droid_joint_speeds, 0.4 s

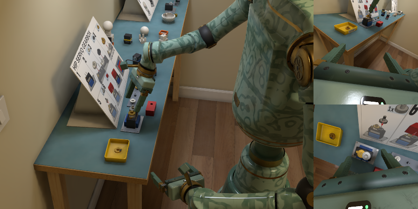R joints 31 30 -43 100 61 -95 -129, 485 -167 97, 36 14 -92, 35 -94 -1, 84. L joints -3 33 -22 88 129 -55 92, 366 149 52, 35 -89 -29, -93 -36 -4, 110. Torso joints 466. Base. Camera 480 1037 982, -6 -80 -60, -100 5 2

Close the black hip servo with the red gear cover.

[-0.31, 0.12, 0.13, 0.33, -0.18, -0.22, 0.69, 0.24, 0.00, 0.00, 0.00, 0.00, 0.00, 0.00, 0.00, 0.00, 0.000, 0.000, 0.000, 0.000]
